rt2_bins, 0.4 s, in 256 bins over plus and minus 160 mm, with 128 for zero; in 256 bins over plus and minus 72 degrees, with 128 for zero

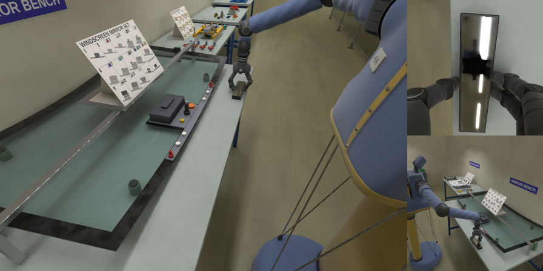R 502 -803 30, 0 -1 -100, 100 -6 0, 51, tips 0 -37 176, 15 36 178, -15 36 178. Base. Camera 444 540 701, 17 -76 -63, -98 -22 0

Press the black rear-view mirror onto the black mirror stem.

0 147 157 151 128 128 128 195 128 128 128 128 128 128 128 128 128 128 128 128
